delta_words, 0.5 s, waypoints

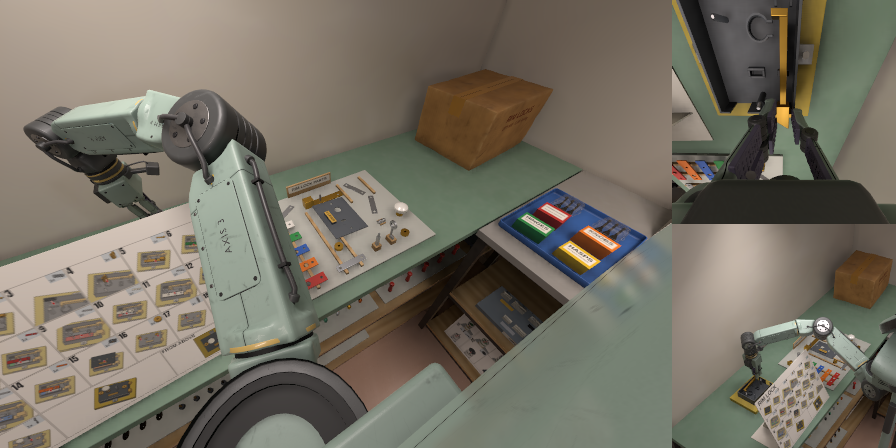R -456 457 433, 14 99 8, -51 0 86, 18. Base. Head -30 48. Camera 545, 0 74 67, 100 0 0

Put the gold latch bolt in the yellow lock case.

R down 5 tipaway 0 close 9 B500500500
